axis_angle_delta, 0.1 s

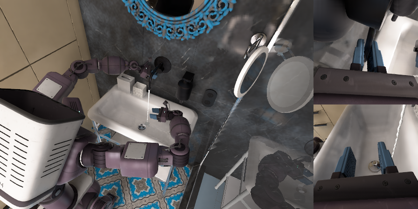R 690 -296 937, -16 97 -19, 99 17 0, 45. L 906 -197 1081, 37 -83 -43, -93 -35 -13, 11. Camera -47 -605 1866, 64 25 -72, 43 -90 7

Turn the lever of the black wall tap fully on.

right position: 0.0 0.1 0.0; rotation: -0.94 0.12 -0.32 0.1
left position: 0.1 1.9 1.8; rotation: 0.99 0.06 0.09 8.7; gripper: 0.8
